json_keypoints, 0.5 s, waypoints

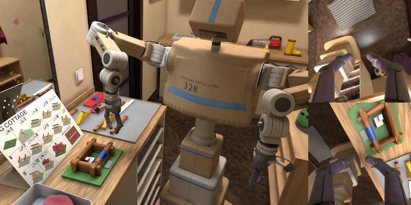R 369 -297 224, 0 0 -100, -33 -94 0, 26, tips 0 -22 145, 0 21 146. L 372 290 207, 0 0 -100, 97 -25 0, 29, tips 0 23 146, 0 -22 147. Base. Camera 1085 264 841, -78 -40 -48, -47 88 3
{"right": {"points": [368.4, -297.3, 344.0, 376.3, -275.5, 224.1, 361.1, -319.0, 224.0], "thumb": [0.0, -22.1, 145.4], "index": [0.0, 20.5, 145.7]}, "left": {"points": [372.3, 289.8, 326.8, 395.5, 283.7, 206.7, 348.6, 296.0, 206.8], "thumb": [0.0, 22.9, 145.7], "index": [0.0, -22.3, 146.8]}, "base": [0.0, 0.0, 0.000]}

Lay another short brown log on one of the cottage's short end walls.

{"right": {"points": [322.1, -392.2, 297.4, 341.0, -382.5, 177.1, 304.8, -410.9, 177.9], "thumb": [0.0, -21.6, 145.3], "index": [0.0, 21.2, 146.5]}, "left": {"points": [372.2, 289.4, 326.8, 395.1, 283.6, 206.8, 348.9, 295.6, 206.8], "thumb": [0.0, 22.6, 145.7], "index": [0.0, -22.4, 146.7]}, "base": [-0.1, 0.0, 0.000]}
